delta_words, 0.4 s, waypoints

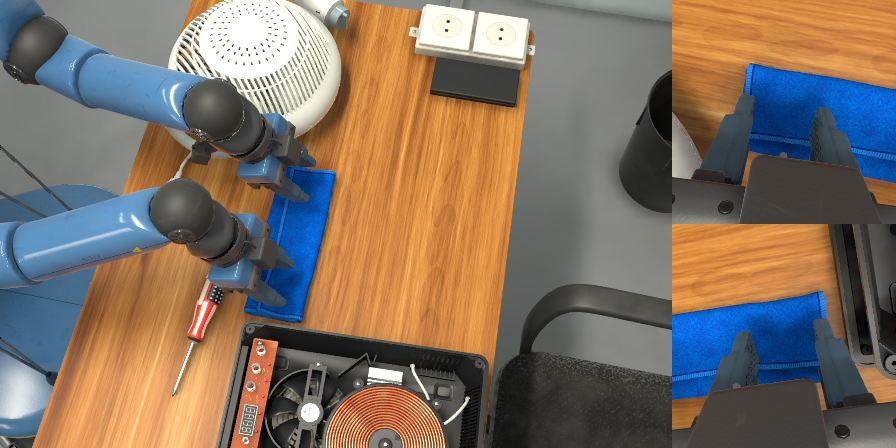R -97 1048 405, 43 90 -5, -18 3 -98, 46. L -67 1048 568, 44 90 4, -18 13 -97, 46. Camera 1108, -1 90 43, 100 1 0

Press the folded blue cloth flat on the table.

R left 10 down 32 tipaway 2 ccw 1 tipleft 9 L left 9 down 33 away 5 ccw 1 tipleft 9
